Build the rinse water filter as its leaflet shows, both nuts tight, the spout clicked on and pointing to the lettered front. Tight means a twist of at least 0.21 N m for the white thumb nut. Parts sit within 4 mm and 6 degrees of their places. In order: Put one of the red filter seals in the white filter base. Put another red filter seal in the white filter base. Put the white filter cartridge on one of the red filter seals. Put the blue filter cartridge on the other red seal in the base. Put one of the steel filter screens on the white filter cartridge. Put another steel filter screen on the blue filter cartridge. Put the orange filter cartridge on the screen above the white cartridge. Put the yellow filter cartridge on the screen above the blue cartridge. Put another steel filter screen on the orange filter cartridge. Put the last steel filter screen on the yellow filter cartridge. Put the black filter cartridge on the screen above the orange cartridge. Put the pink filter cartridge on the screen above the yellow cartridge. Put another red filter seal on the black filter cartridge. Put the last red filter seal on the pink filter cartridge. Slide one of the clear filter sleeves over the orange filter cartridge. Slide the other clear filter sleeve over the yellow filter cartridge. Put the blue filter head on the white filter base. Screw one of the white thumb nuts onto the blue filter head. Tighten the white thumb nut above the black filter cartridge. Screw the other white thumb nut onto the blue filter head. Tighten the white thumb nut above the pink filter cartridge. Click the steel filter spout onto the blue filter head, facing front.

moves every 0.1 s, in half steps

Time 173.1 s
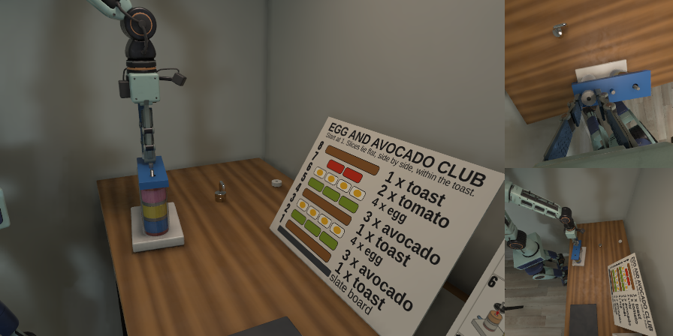C519 R439561469500600500528501404030e375441435

R502500500498604500500
R502500500498604500500
R502500500498602500500
R502500500498604498500
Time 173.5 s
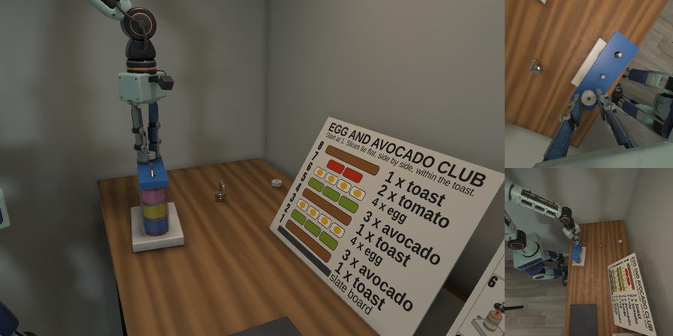C519 R439561469500600500452500412030e374441437

R502500500498604500500
R502500498498602500500
R502500498498600500500
R502500498498602500500
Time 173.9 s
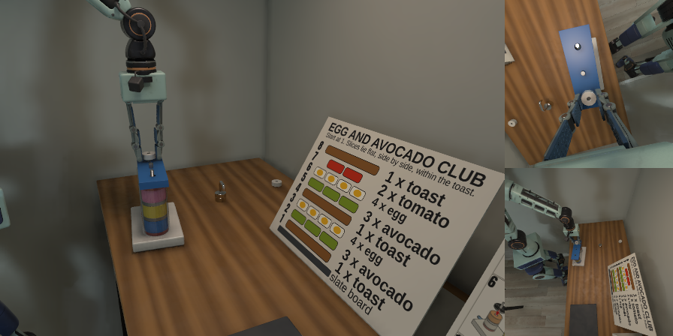C519 R439561469500600500407500463030e373441438

R502500498498602500500
R502500498498604500500
R502500498498604500500
R502500498500596500500
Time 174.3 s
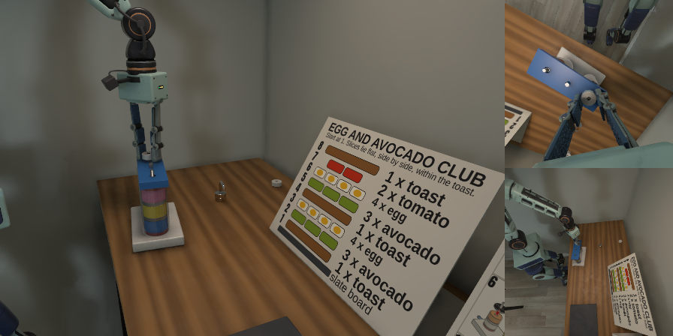C519 R439561469500600500413500549030e373441440

R500500498500558500500
R500500500500520500500
hold
hold
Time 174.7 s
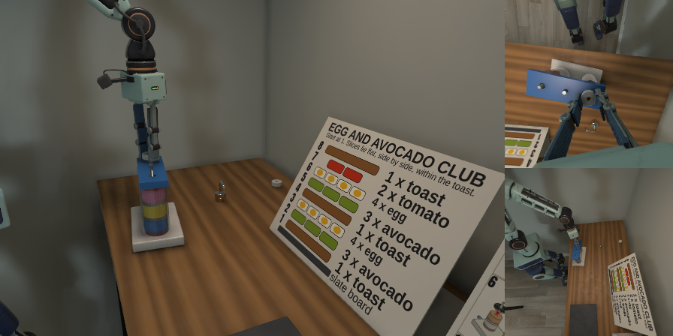C519 R439561469500600500428500570030e372441440

R500500498500500500515
R500500498500500500511
hold
hold
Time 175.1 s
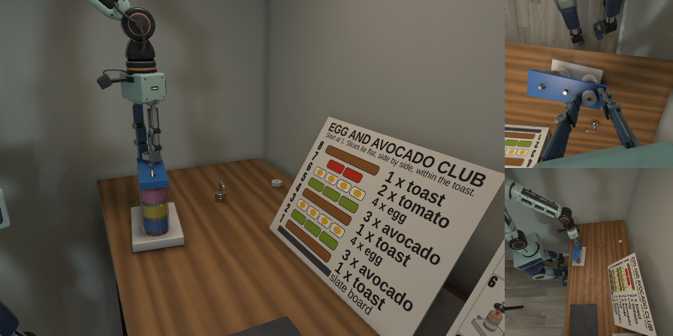C519 R439561469500600500428500570042e372441440

R500500502
hold
R500500500500488500500
R500500500500466500500
R500500500500440500500
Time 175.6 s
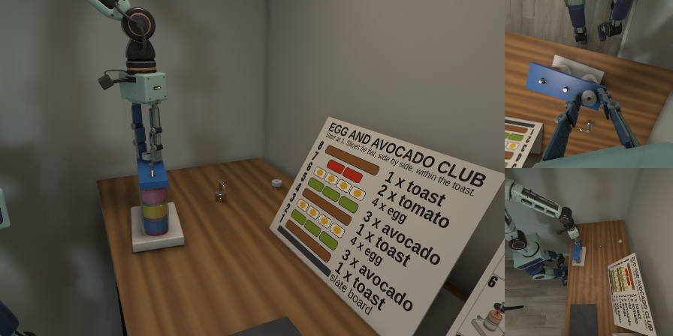C519 R439561469500600500417500556042e372441440

R500500500500412500500
R500500500500394500500
R500500500500390500500
R500500500500390500500
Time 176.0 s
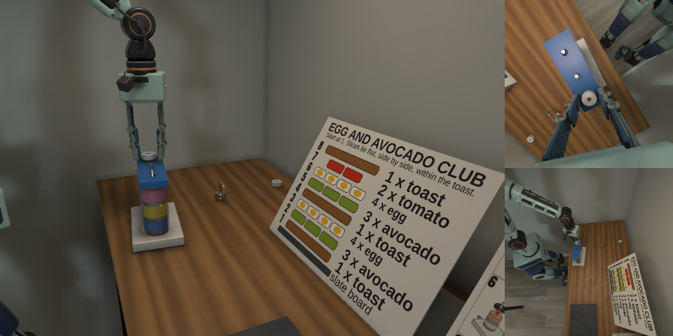C519 R439561469500600500402500480042e373441439

R500500500502390500500
R500500500502390502500
R500500498500388500500
R500500500500392500500
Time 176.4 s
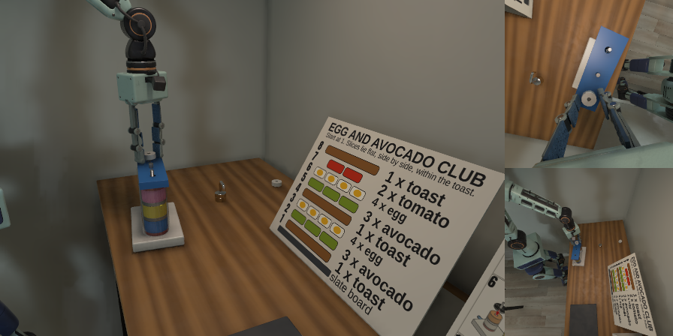C519 R439561469500600500450500413042e374441437

R500500500500392500500
R502500500500390500500
R500500500500388500500
R500500500500390500500
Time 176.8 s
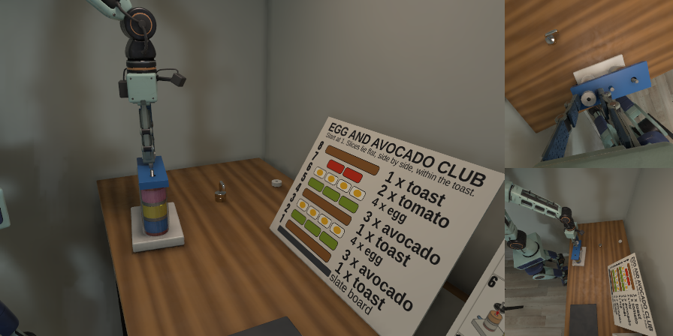C519 R439561469500600500532500405042e375441435

R500500500500390502500
R500500500500390502500
R500500500502390500500
R500500498502388500500
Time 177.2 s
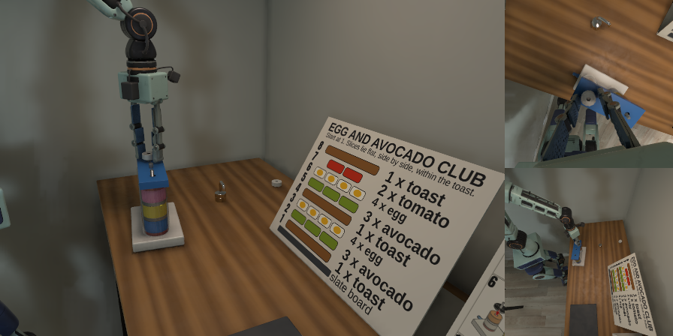C519 R439561469500600500592500460042e376441434

R500500498500390500500
R500500500500388500500
R500500502500388500500
R500500500500392500500
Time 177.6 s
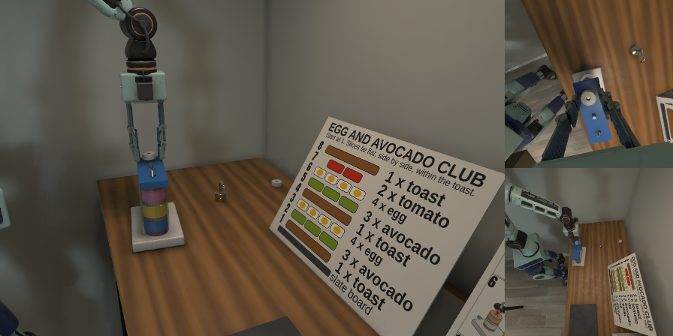C519 R439561469500600500590500543042e376441433

R500500500500390500500
R500500500500390500500
R500500500502388502500
R500500500502388502500
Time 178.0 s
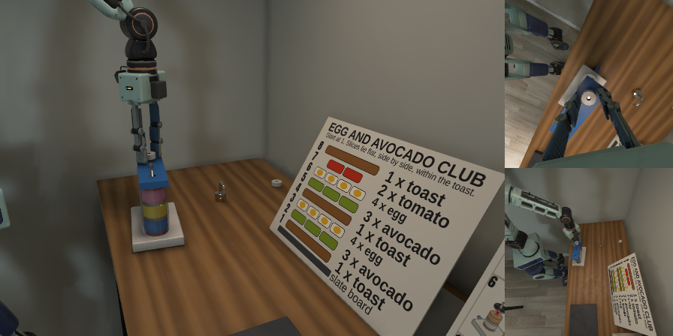C519 R439561469500600500528500596042e377441431

R500500498500390500500
R498500500500414500500
R500500500500458500500
hold
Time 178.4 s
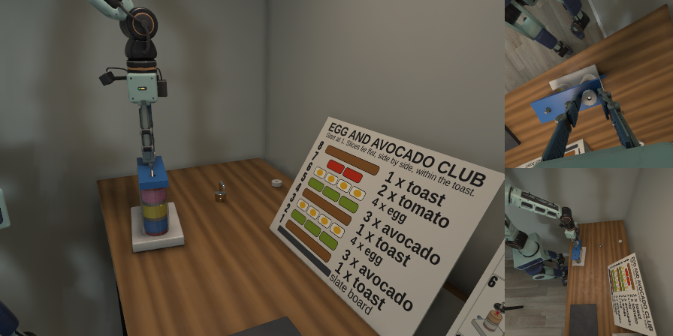C519 R439561469500600500479500598042e378441430

hold
hold
R500500500500500500476
hold
hold
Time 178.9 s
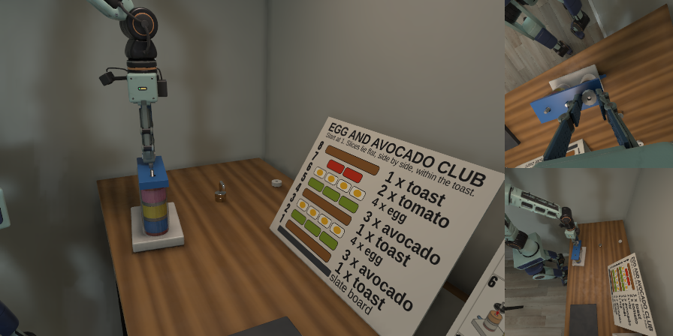C519 R439561469500600500478500598031e378441430

hold
R500500498
hold
R500500498500512500500
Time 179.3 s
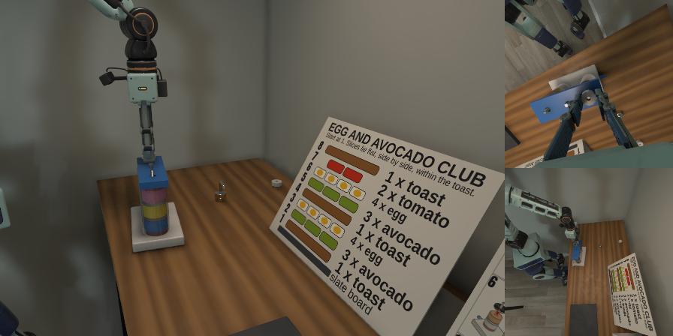C519 R439561469500600500478500598030e378441430

R500500498500534500500
R500500498500560500500
R500500498500584500500
R500500498500598500500
